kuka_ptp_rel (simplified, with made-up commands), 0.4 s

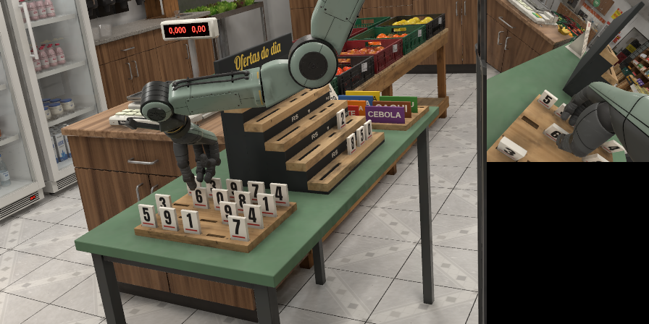R joints -11 22 66 -34 -104 112, 584 -22 874, 0 0 -100, -25 -97 0, 28, tips 19 33 149, 31 79 150, 8 80 150, -13 48 80. Torso joints 800. Base. Camera 19 1319 1391, 30 -90 -32, -95 -27 -13

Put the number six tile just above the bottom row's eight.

PTP_REL {A1 -0.06, A2 1.08, A3 -3.44, A4 0.14, A5 1.16, A6 1.52}
GRIP(27.9)
